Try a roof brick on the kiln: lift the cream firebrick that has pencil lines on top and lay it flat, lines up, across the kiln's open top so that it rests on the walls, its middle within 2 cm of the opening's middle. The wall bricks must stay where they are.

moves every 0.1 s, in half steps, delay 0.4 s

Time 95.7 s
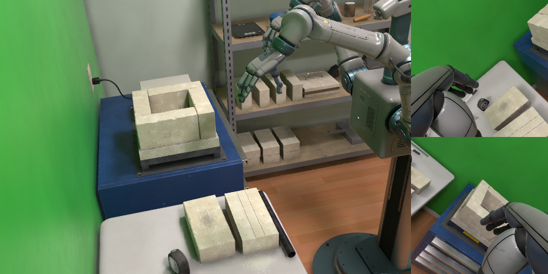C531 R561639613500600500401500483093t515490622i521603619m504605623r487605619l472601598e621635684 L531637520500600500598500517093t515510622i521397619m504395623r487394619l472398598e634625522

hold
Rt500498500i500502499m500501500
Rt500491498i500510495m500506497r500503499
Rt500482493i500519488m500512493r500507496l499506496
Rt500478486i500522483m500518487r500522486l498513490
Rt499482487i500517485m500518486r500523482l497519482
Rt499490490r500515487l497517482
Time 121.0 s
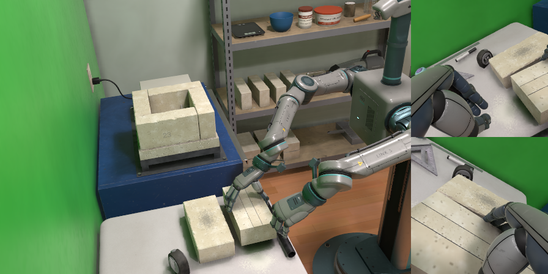C531 R518733509500597476403495478093t515483619i521608617m504607621r487611616l472602598e580680606 L540710462495597525597500522005t515462622i521442622m504443623r488442620l472440608e648651480

hold
hold
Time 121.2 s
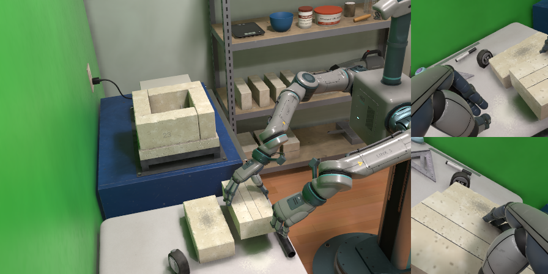C531 R518725509500597475403495478093t515484619i521609617m504608621r487612616l472602598e580677606 L540710462495597525597500522005t515462622i521442622m504443623r488442620l472440608e648651480

Ri500475506m501485502
R502494502
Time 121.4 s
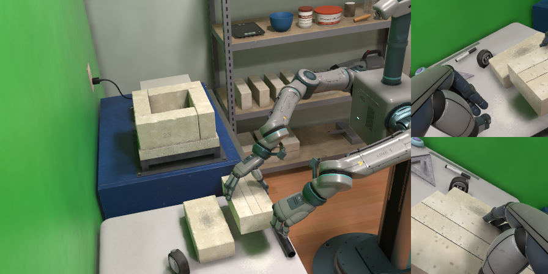C531 R518722509500597476403495478093t515484619i521609616m504608621r487611616l472602598e581674606 L540709462494597525597500522005t515462622i521442622m504443623r488442620l472440608e648651480

R502490502 L502496502
R500484502e498492502 L502488502e502492498
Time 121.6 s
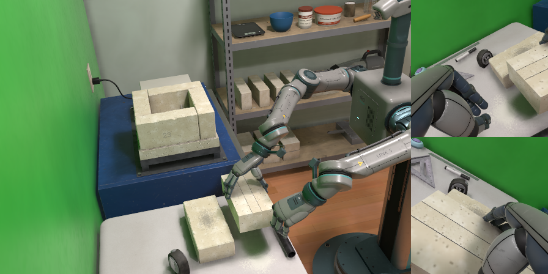C531 R518720509500597476403495478093t516485620i521609616m504608621r487612616l472602598e581674606 L540710462495597525597500522005t515462622i521442622m504443623r488442620l472440608e648651480

R500474502t497546501i500473506m501484502r501491503l499500500e498482502 L500478500e502482498
R502464502e498468502 L500468500e500470498
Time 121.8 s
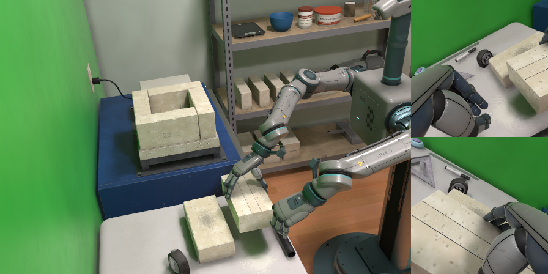C531 R518721509500597476403495478093t516485620i521610616m504609621r487612616l472602598e581674606 L540710462495597525597500522005t515462622i521442622m504443623r488442620l472440608e648651480

R502454502e500458500 L502460502e500460500
R502446502e502454500 L502450502e500456502
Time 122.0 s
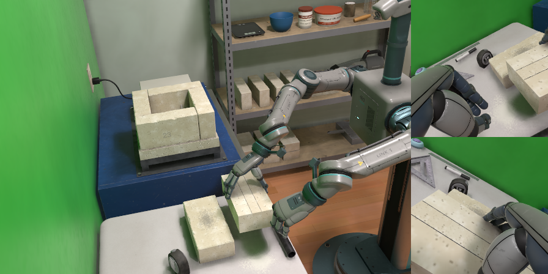C531 R518720509500597476403495478093t517485621i521610616m504609621r487612616l472602598e581674606 L540709462495597525597500522005t515462622i521442622m504443623r488442620l472440608e648651480

R502442502t497546501r500493503e502454500 L502450502e500458502
R502448502e502456500 L502454502e500458500
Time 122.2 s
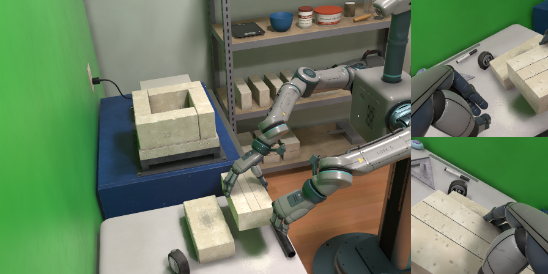C531 R518717509500597476403495478093t516485621i521610616m504609621r487612616l472602598e581672606 L540706462494597525597500522005t515462622i521442622m504443623r488442620l472440608e648649480

R500450502e500456500 L502454502e500458500
R500456502t497545501m501483502r501491503l501500500e500458500 L502460500e500460500
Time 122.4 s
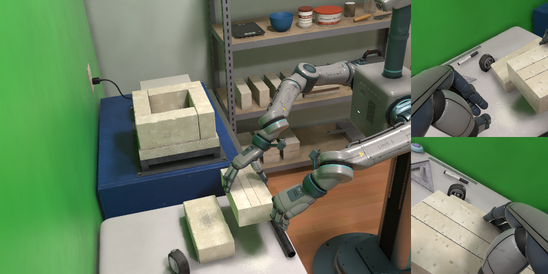C531 R518713509500597476403495478093t516485621i521610616m504609621r488612616l472602598e581668606 L540701462494597525597500522005t515462622i521442622m504443623r488442620l472440608e648645480

R500454502e500458500 L500460500e500460500
R502454502e500458500 L500458502e500460500
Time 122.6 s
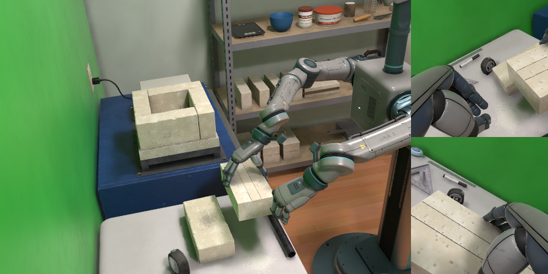C531 R518707509500597476403495478093t516485620i521610616m504609621r487612616l472602598e581663606 L540696462495597525597500522005t515462622i521442622m504443623r488442620l472440608e648640480

R502454502e500458500 L502458502e500458500
R502452502e500456500 L502458502e500458500
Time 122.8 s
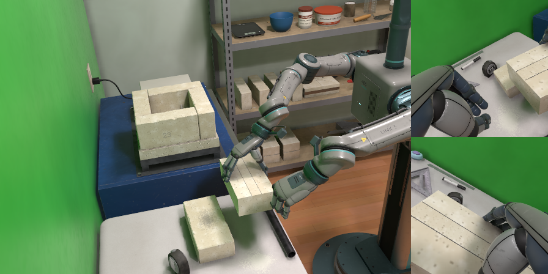C531 R518702509500597476403495478093t515485620i521610616m504609621r487612616l472602598e581658606 L540691462495597525597500522005t515462622i521442622m504443623r488442620l472440608e649636480

R502450502e500456500 L502456502e500458500
R500454502e500456500 L502458500e500460500
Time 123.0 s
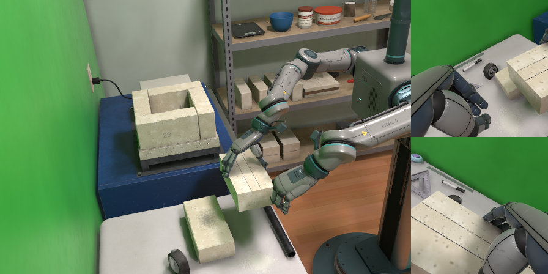C531 R518698509500597476403495478093t515485620i521610616m504609621r488612616l473603598e581654606 L540687462494597525597500522005t515462622i521442622m504443623r488442620l472440608e648631480

R500456502e500458500 L502458500e500460500
R502454502r500492503l499500500e500458500 L500460502e500460500
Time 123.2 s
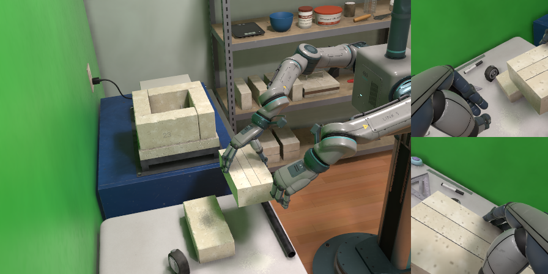C531 R518694509500597476403495478093t515485620i521610616m504609621r488612616l473603598e581650606 L540683462495597525597500522005t515462622i521442622m504443623r488442620l472440608e648627480

R502452502e500458500 L500460502e500460500
R502452502e502456500 L502456502e500458500
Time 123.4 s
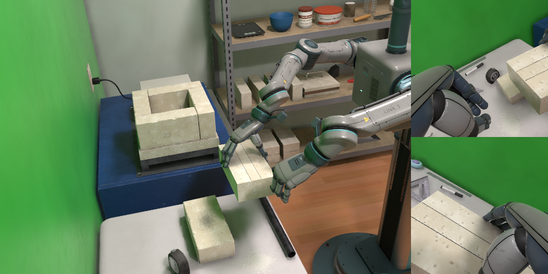C531 R518689509500597476403495478093t515485620i521610616m504609621r488612616l473603598e581645606 L540678462495597525597500522005t515462622i521442622m504443623r488442620l472440608e648622480

R502456502e500458500 L502458502e500460500
R502454502e500458500 L502460502e500460500
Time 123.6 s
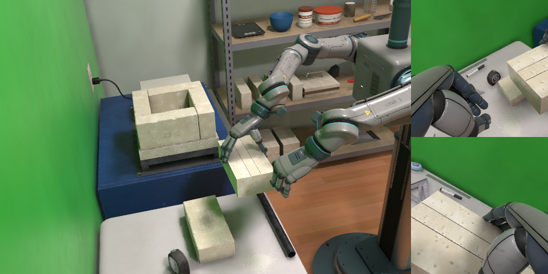C531 R518685509500597476403495478093t515485620i521610616m504609621r488612616l473603598e581641606 L540673462494597525597500522005t515462622i521442622m504443623r488442620l472440608e648618480

R500454502e500458500 L502460502e500460500
R500454502e500458500 L502460500e500460500
